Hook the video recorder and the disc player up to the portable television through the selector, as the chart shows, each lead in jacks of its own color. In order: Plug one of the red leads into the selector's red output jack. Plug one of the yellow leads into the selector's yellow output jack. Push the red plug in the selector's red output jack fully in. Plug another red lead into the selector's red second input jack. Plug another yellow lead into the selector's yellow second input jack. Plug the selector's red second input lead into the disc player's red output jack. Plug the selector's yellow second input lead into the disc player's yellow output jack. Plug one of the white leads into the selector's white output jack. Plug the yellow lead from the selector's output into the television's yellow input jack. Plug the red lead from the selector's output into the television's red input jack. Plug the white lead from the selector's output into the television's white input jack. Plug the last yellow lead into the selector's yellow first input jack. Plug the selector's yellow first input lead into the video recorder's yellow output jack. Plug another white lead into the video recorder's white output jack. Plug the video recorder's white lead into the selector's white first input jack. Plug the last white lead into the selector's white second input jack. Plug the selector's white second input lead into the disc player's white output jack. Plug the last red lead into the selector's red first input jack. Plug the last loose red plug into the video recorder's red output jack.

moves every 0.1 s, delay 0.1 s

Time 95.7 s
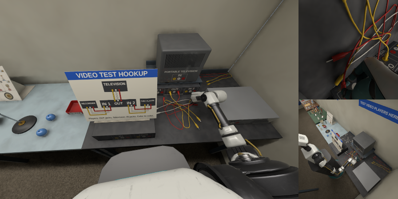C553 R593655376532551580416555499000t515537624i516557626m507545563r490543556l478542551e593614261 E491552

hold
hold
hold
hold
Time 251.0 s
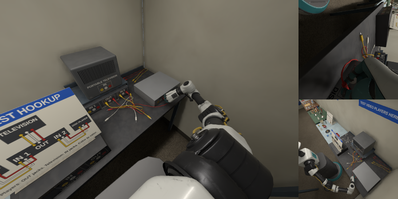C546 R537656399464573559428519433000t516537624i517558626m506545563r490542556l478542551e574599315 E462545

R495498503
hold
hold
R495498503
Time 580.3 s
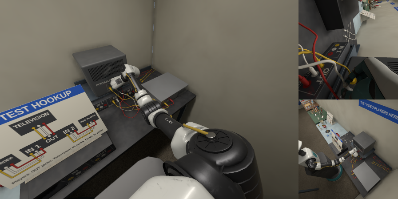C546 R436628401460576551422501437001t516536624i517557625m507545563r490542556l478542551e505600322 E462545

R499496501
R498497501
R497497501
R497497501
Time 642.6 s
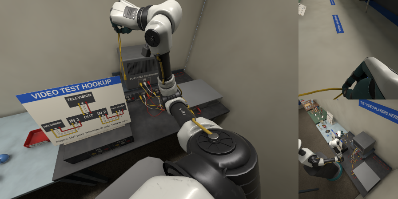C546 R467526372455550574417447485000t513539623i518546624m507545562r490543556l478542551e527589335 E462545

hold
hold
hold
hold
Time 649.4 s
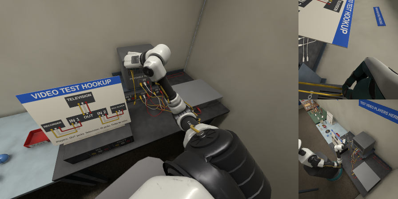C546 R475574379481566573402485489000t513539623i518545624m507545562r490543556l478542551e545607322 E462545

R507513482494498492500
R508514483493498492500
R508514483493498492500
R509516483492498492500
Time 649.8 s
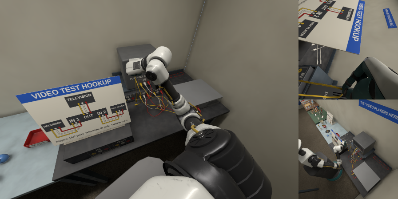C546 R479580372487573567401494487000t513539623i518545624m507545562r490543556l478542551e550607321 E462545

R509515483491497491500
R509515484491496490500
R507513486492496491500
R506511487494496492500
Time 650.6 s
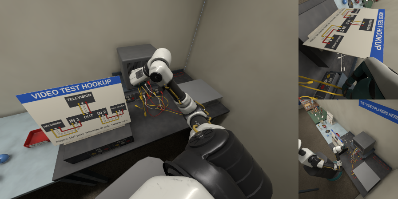C546 R486591362499585552403511479000t513539623i518545624m507545562r490543556l478542551e557604321 E462545

hold
hold
hold
hold
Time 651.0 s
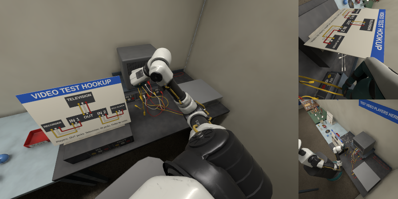C546 R486591362499585552403511479000t513539623i518545624m507545562r490543556l478542551e558603321 E462545

hold
R497498499
hold
hold
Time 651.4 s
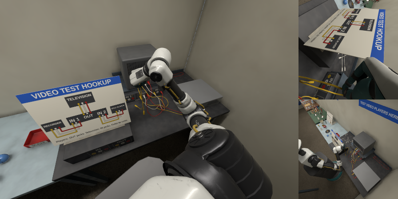C546 R486591362498585552403511479000t513539623i518545624m507545562r490543556l478542551e557604321 E462545

hold
hold
R499499499
hold
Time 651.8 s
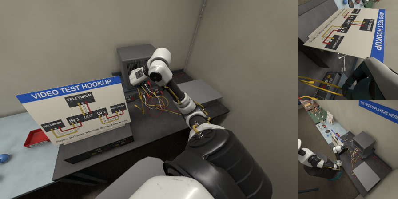C546 R486591362499585552403511479000t513539623i518545624m507545562r490543556l478542551e556604321 E462545

hold
R499498499
hold
hold
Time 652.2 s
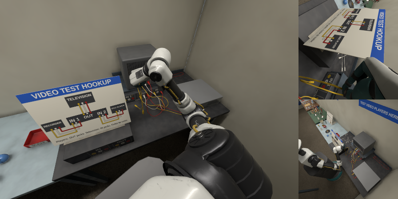C546 R486591362499585552403511479000t513539623i518545624m507545562r490543556l478542551e557604321 E462545

hold
hold
R501502496499498498500
R504506493497497496500
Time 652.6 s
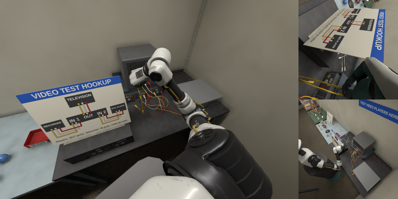C546 R486591362499585552403511479000t513539623i518545624m507545562r490543556l478542551e557604321 E462545

R507510490495497494500
R509512488494497494500
R510513486493496493500
R511515486493495492500
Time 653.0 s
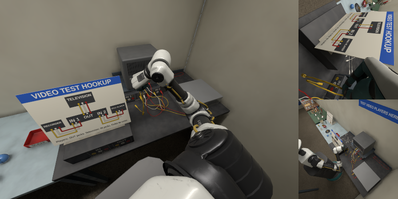C546 R490596358503589546405517473000t513539623i518545624m507545562r490543556l478542551e561602320 E462545

R510516486492495491500
R510517485492495492500
R509516484492495492500
R510516484492495493500
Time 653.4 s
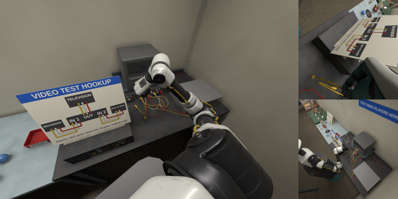C546 R494603352510592537410524465000t514539623i518545624m507545562r490543556l478542551e565601319 E462545

R508517484492496494500
R508517485493496494500
R508518485493496495500
R508518484492496495500
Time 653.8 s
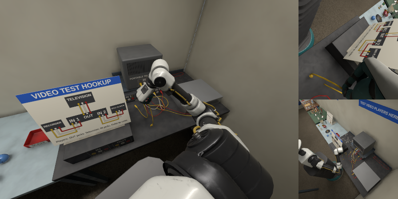C546 R498611346517594529415528456000t514539623i518545624m507545562r490543556l478542551e568601317 E462545

R507518484493497495500
R506518484493497496500
R506519485493497496500
R508519485493498496500
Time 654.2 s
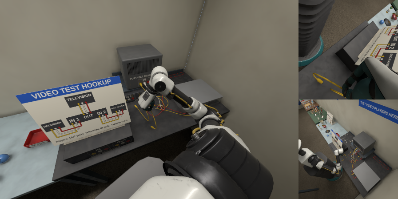C546 R502619340521596520418528450000t514539623i518545624m507545562r490543556l478542551e571602314 E462545

R508520485494498496500
R508519485494498496500
R508518486495498497500
R509519487495499497500
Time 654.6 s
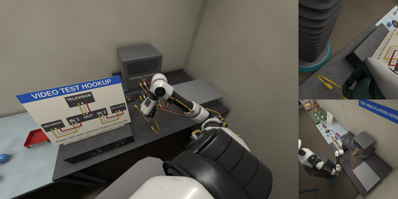C546 R506627334526596512421528445000t514539623i518545624m507545562r490543556l478542551e574604310 E462545

R512520489496499496500
R513521491496500496500
R513520493496501495500
R513520494497502495500
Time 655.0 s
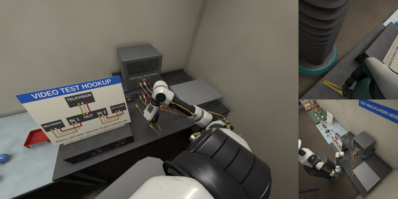C546 R511636330530595507423529443000t514539623i518545624m507545562r490543556l478542551e578605306 E462545

R513519495497502495500
R514519496497502495500
R514519498498502495500
R515520499498502496500
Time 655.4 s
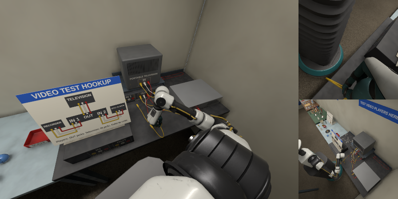C546 R517644328537593501424531444000t514539623i518545624m507545562r490543556l478542551e581606302 E462545

R516520501499503496500
R517519502500503495500
R517518505501504495500
R516516508501504495500
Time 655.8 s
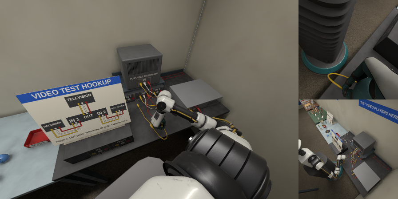C546 R524652328543590499424535446000t514539623i518545624m507545562r490543556l478542551e584606298 E462545

R514514510502503496500
R512511508502502496500
R509508506502502497500
R507505504
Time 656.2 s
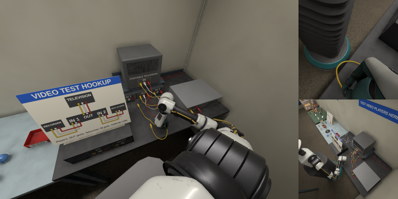C546 R530657332548588499423541450000t514539623i518545624m507545562r490543556l478542551e585606296 E462545

R503502502501501499500
hold
R499499499
hold
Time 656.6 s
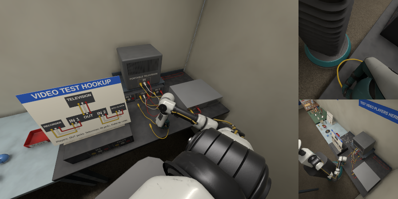C546 R532659333549587499423542452000t514539623i518545624m507545562r490543556l478542551e585606296 E462545

hold
hold
R499499500
hold
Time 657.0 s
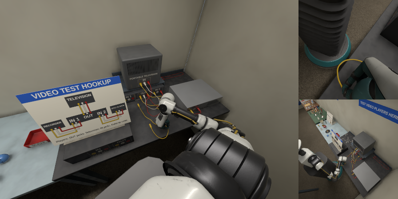C546 R532659333549587499423542452000t514539623i518545624m507545562r490543556l478542551e585606296 E462545

hold
R499499500t503511496i502491496m500500501r500499501l500500501
Rt502498499i499507501m500499505r500498503l500500503
Rt501483501i498523503m500498510r500499505l501498507
Rt501476501i498528502m500500508r500498505l501498504
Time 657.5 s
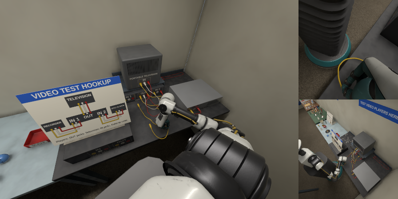C546 R532659333549587499423542452000t514540623i519546624m507545564r490542557l478542552e585606296 E462545

Rt500481501i497524500m500500506l500499502
Rr500500502l500500502
Rr500500502
Rr500500502
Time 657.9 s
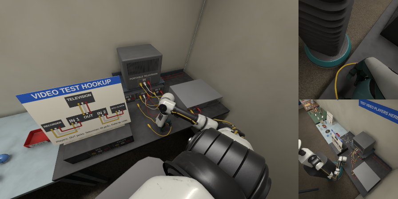C546 R532659333549587499423542452029t515517624i515576625m507544574r490541562l478540557e585606296 E462545

Rr500500502l500500501
Rr500500502
hold
Rl501499501
Rr500500501
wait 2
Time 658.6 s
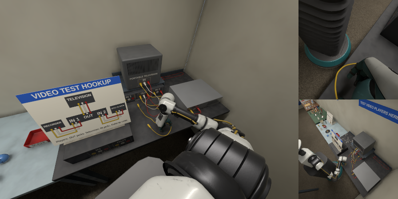C546 R532659333549587499423542452030t515516624i515578625m507544574r490540566l479539560e585606296 E462545

R495487503
R489475506
R485467508
R485470507
R490480504
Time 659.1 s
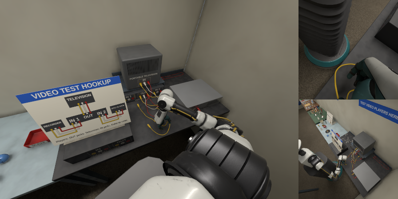C546 R529651335549587499423542452030t515516624i515578625m507544574r490541566l479539560e584604300 E462545

hold
hold
hold
R495497503502500503500
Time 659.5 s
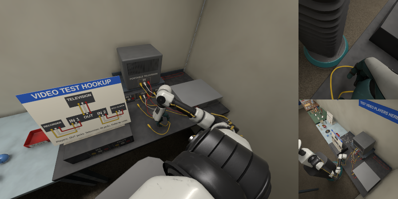C546 R527647336549587499423542452030t515516624i515578625m507544574r490541566l479539560e582604302 E462545

R490495508505499506500
R483493515508499510500
R478493518511499512500
R475492520512499514500
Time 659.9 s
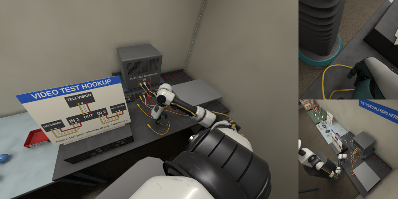C546 R522645340540591506420538454030t515516624i515578625m507544574r490541566l479539560e583602304 E462545

R475492519512499514500
R481493515509499511500
R487495510506499507500
R493497505503499504500
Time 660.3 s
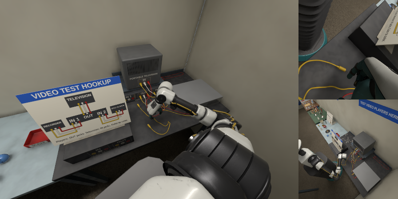C546 R513643348525595520415531458030t515516624i515578625m507544574r490541566l479539560e583600305 E462545

hold
R499499499501500500500
hold
R499499499
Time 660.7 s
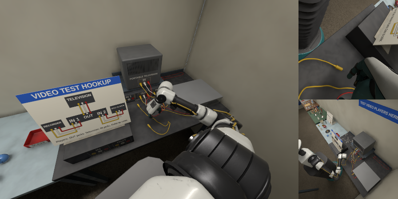C546 R512643349522595522414530458030t515516624i515578625m507544574r490541566l479539560e584600305 E462545

hold
R497499502501500501500t500512500i500488500
R494500505503499504500
R490501509505498508500t500507500i500492500
R487502512507498511500t501504499i501496499r500500499
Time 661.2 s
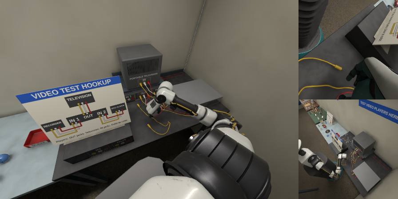C546 R511643350520595524414529458017t515524624i515569625m507544574r490541566l479539560e584600305 E462545

R485502515508498513500t500502500i500498500r499500500
R483502516509497514500t500502499i500496499
R482502517510497514500t500508498i501490498m500500497r500500498l500500498
R481502517511497515500t500501500i500499500m499500500r501500500l500501500
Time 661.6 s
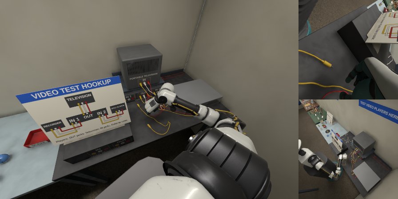C546 R505644356503594534411518458011t515528624i515565625m507544574r490540566l479539560e586598304 E462545

R481503518511497515500t501506499i501496499m500500499r500500499l500500499
R480504519510496515500t500498501i500502501m500500502r500500501l500500501
R478507522510496515500t499497501i499504501
R475510525511497515500
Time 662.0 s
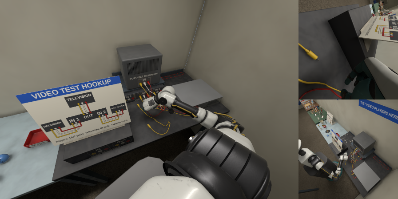C546 R497645364483587546411506455004t516533623i516560624m506544573r490540565l479539559e584602302 E462545

R473514529510498512500t500498501
R472519533508498507500
R474520533505499503500
R478517529503499500500
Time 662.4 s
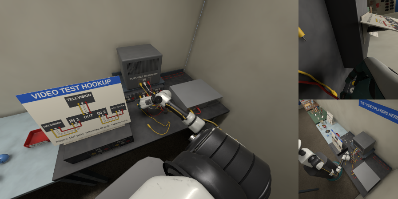C546 R486651376468576556412498452010t515529624i515564625m506544574r490540566l479539559e570616300 E462545

R483513523
R488509517501500498500
R493506510
hold
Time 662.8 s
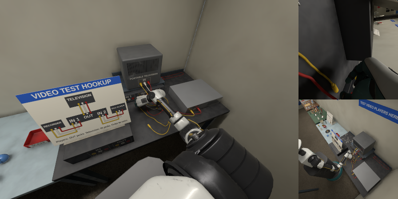C546 R479657386468575557413499451010t515529625i515564625m506544574r490540566l479539559e553621303 E462545

R499499499
hold
hold
hold
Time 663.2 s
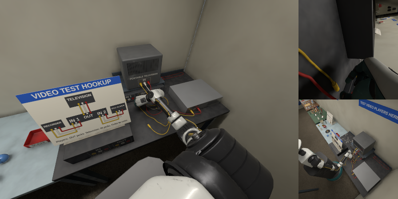C546 R479658388468575558412500452010t515529625i515564625m506544574r490540566l479539559e551621304 E462545

hold
R500498499
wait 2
R501504501501499500500
R501511504502497501500
R500515503502497501500
R499514502
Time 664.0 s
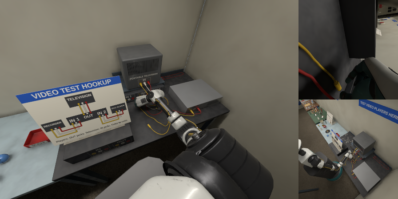C546 R479660388467575558413500450010t515529625i515564625m506544574r490540566l479539559e551621304 E462545

R500509499
hold
hold
hold
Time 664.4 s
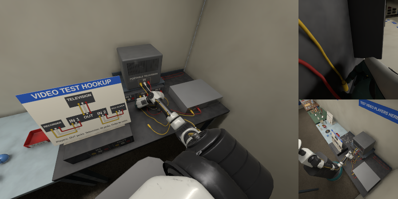C546 R479665389466574558414500449010t515529624i515564625m506544574r490540566l479539559e549621304 E462545

hold
R499499499t500506500i500496500
R499500499
Rt500506500i500496500
R500500499t501505500i501495500
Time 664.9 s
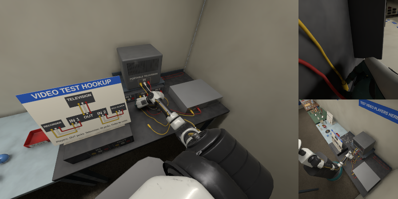C546 R479665389466574558414500449004t514534625i515562625m506544574r490540566l479539559e549621304 E462545

Rt501505500
Rt500501500
Rt501506498i501493498m500500499
Rt501512496i502488496m500500497r500500497l500500498
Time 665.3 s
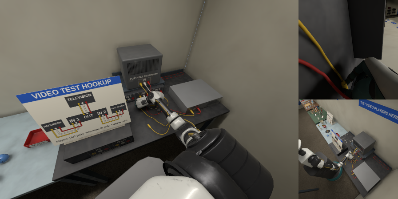C546 R479665389466574558414500449001t515536625i516560626m506544574r490540566l479539559e549621304 E462545

Rt502515495i503484495l501500497
Rm500500497r500500497
Rm500500497r500500497l501501497
R501499499m500500497r500500497
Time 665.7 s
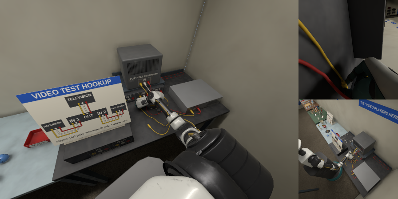C546 R479665389465574558414500449000t515538624i516559626m507544571r490540562l479539557e549621304 E462545

R500495500498500501500m500500497r500500497l500500498
R500491500497501503500m500500497r500500497l500500498
R498486500496501506500t501512496i501487495m500500497l500500498
R496486499495501507500t501508498i500491497m500500497r500501498l500501498
